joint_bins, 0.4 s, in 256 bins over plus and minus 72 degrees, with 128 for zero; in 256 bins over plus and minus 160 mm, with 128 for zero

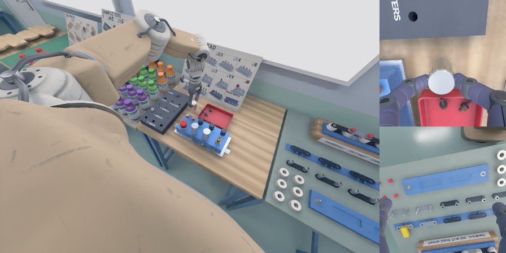R joints 132 3 136 76 52 52 101, 452 -432 275, 0 0 -100, 0 100 0, 126, tips 0 -74 146, 0 74 147. L joints 90 32 -126 53 -60 20 -50, 476 411 26, -1 0 -100, 98 22 -1, 25, tips 0 20 145, 0 -22 146. Torso joints 607. Base. Head 44 55. Camera 70 51 575, 41 40 -82, 70 -72 0

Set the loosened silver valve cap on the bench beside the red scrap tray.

128 128 128 128 128 128 128 255 128 128 128 128 128 128 124 126 127 124 131 129 127 21 128 128 128 128 128 128 128 128 128 128 128 128
